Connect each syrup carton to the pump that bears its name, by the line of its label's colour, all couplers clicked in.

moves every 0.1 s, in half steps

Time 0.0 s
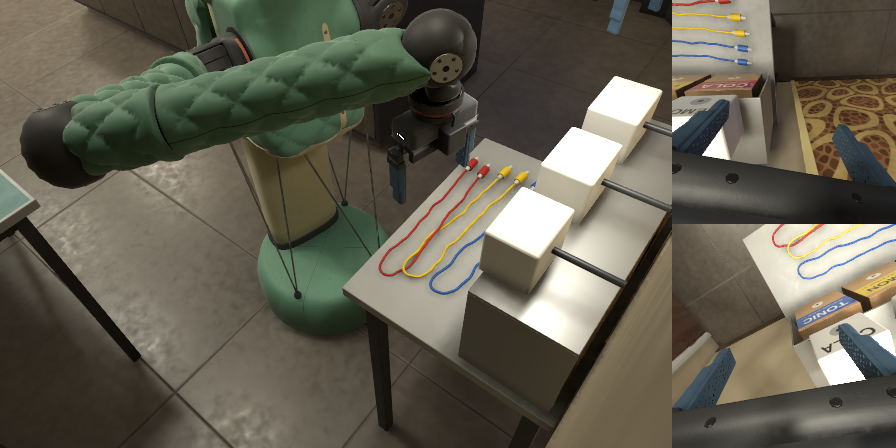C550 R523646391500600500582500557110e398612389 L631649493500600500582500557110e611592618

R496498502 L496496502
B500497499
B499488497
B497476493
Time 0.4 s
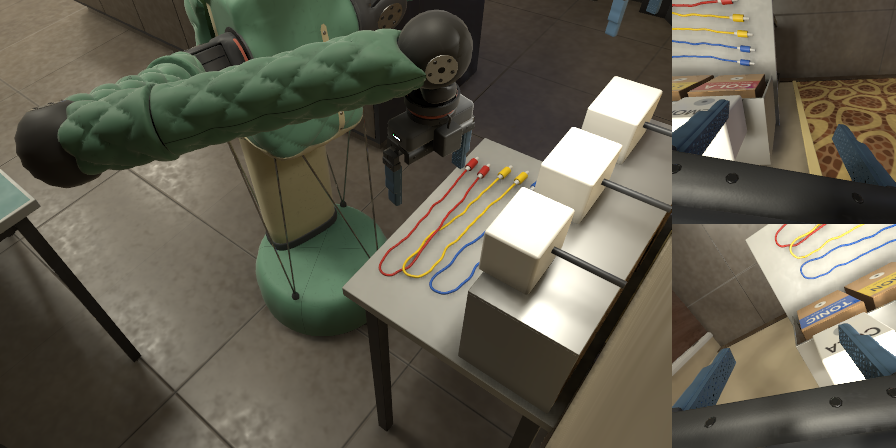C550 R520646389499600500583501556110e396612388 L629650490499600500583501556110e609591617

B495465490
B495455487
B494447485
B493441483
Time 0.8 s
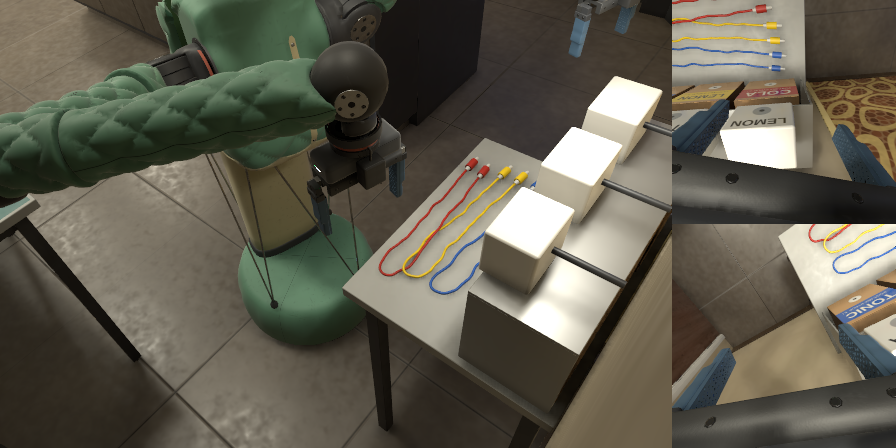C550 R493646376500600500585500553110e372613381 L606649473500600500585500553110e594591602

B492437482
B492437482
B492437482
R498496502 B493441483
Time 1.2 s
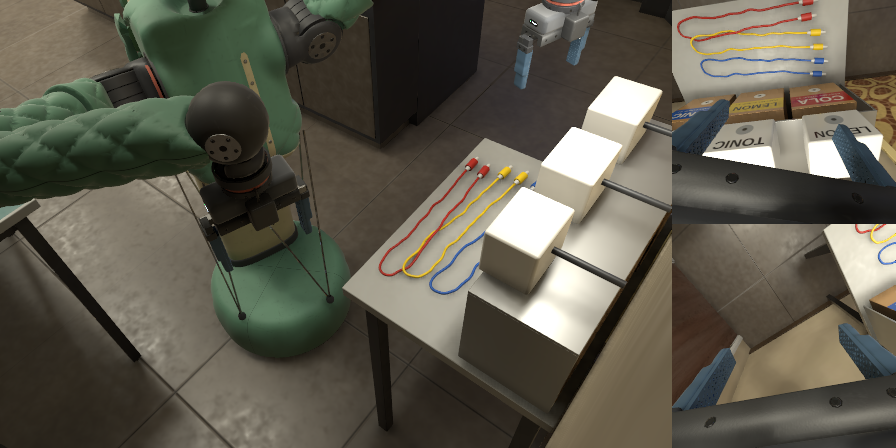C550 R460646362500600500588500548110e340612373 L578649453500600500588500548110e573592582

B494448484
L502500502 B494455486
B496466490
B497477493
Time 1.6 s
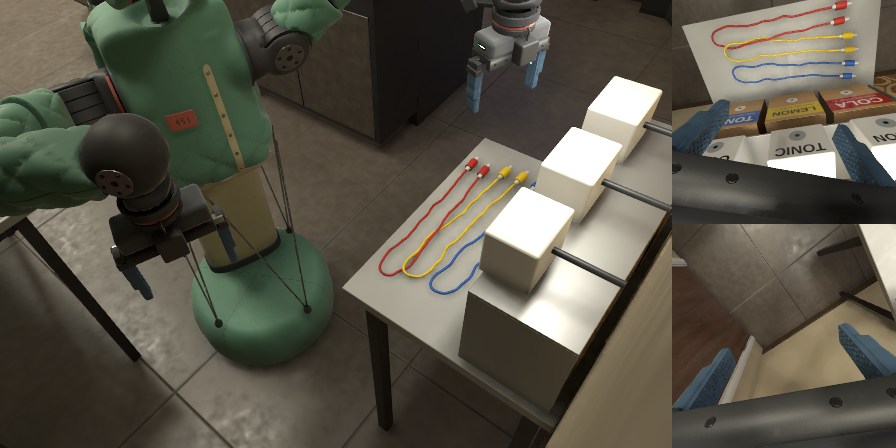C550 R437646353500600500589500545110e316612369 L558649440500600500589500545110e557592568

B499489497
hold
hold
hold
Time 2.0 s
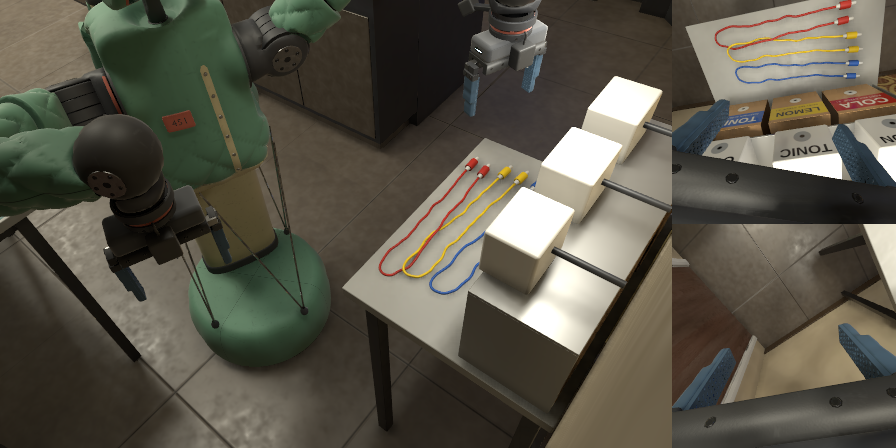C550 R437646353500600500589500545110e312612368 L558650439500600500589500545110e554592566

hold
hold
hold
hold
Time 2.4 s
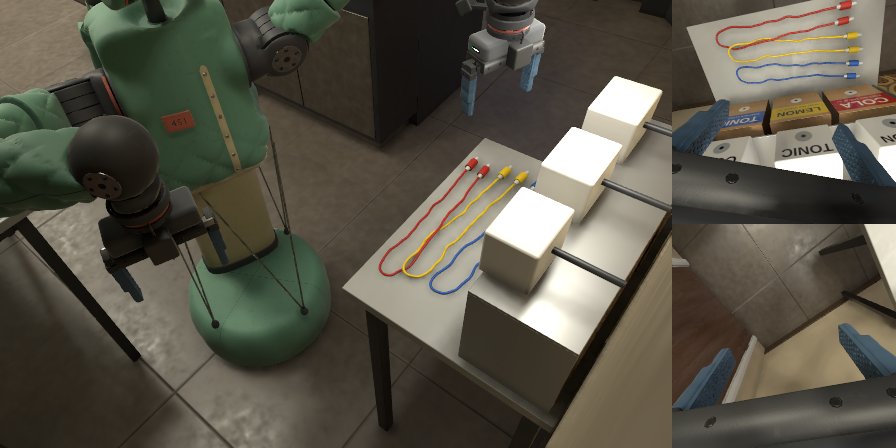C550 R436646353500600500589500545110e312612368 L556649439500600500589500545110e554591566

hold
L500498502
hold
L498502504498496500460
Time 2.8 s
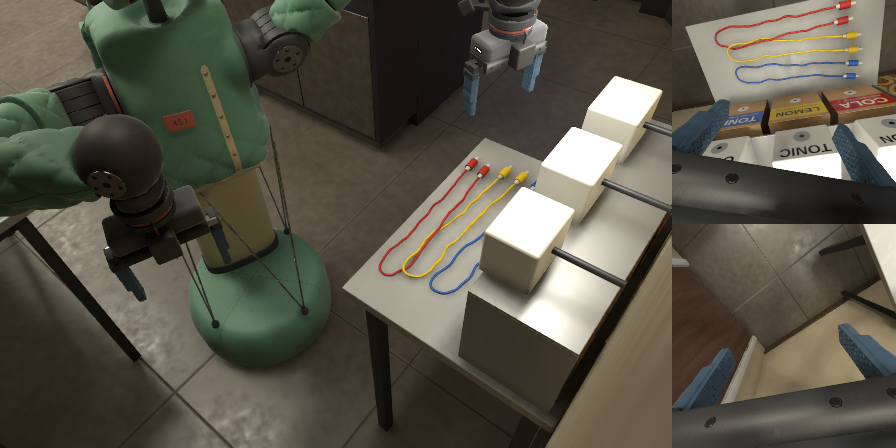C550 R436646353500600500589500545110e312612368 L557649439500600500589500545110e554592567

L505514512496488498460
L518534525492476497460
L531554538488464495460
L539568545486456495461
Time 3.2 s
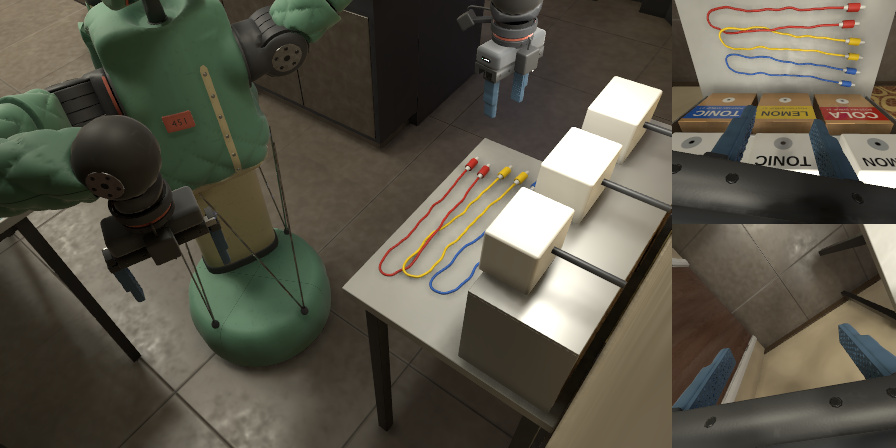C550 R436646353500600500589500545110e312612368 L563659445503600494578502562047e556597574

L541570547484452493500
L541570547487452491500
L539566547489454489500
L539568547489454489500
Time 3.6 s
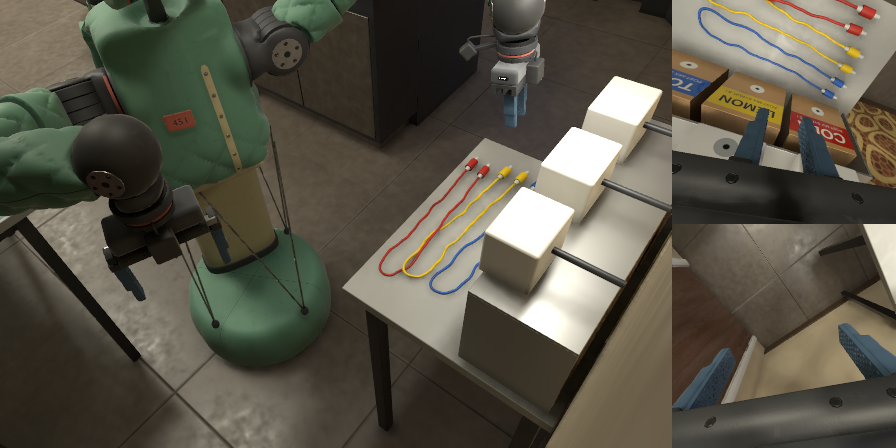C550 R436646353500600500589500545110e312612368 L572674455512598486552505585032e559609587

L539568547489454489500
L543570547489452487500
L543570545491452485500
L539570537493454485500
